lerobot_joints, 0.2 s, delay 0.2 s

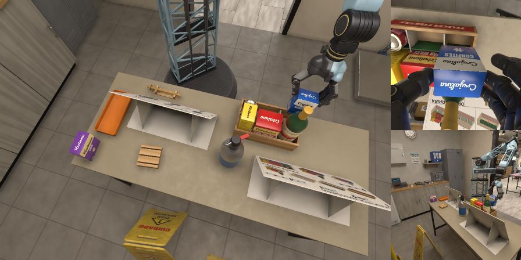R joints -51 63 -50 105 -120 -37 103, 717 111 250, 11 -18 -98, 68 73 -6, 73, tips 0 -44 175, 30 63 178, 0 52 179, -30 51 179. Torso joints 736. Camera 937 -463 1003, -36 15 -92, 46 89 -4
{"j1.pos": -51.1, "j2.pos": 63.2, "j3.pos": -50.4, "j4.pos": 105.2, "j5.pos": -120.3, "j6.pos": -36.8, "j7.pos": 102.6, "grip.pos": 48, "thumb_x.pos": 0.0, "thumb_y.pos": -43.6, "thumb_z.pos": 175.5, "index_x.pos": 30.3, "index_y.pos": 62.6, "index_z.pos": 178.3, "middle_x.pos": 0.0, "middle_y.pos": 52.3, "middle_z.pos": 178.6, "ring_x.pos": -30.3, "ring_y.pos": 51.5, "ring_z.pos": 178.5, "t1.pos": 735.6}

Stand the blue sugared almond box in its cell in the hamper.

{"j1.pos": -48.8, "j2.pos": 66.1, "j3.pos": -46.6, "j4.pos": 104.3, "j5.pos": -116.8, "j6.pos": -33.2, "j7.pos": 100.4, "grip.pos": 38, "thumb_x.pos": 0.0, "thumb_y.pos": -19.7, "thumb_z.pos": 169.5, "index_x.pos": 30.3, "index_y.pos": 62.2, "index_z.pos": 178.3, "middle_x.pos": 0.0, "middle_y.pos": 33.1, "middle_z.pos": 176.6, "ring_x.pos": -30.3, "ring_y.pos": 32.9, "ring_z.pos": 176.6, "t1.pos": 735.1}
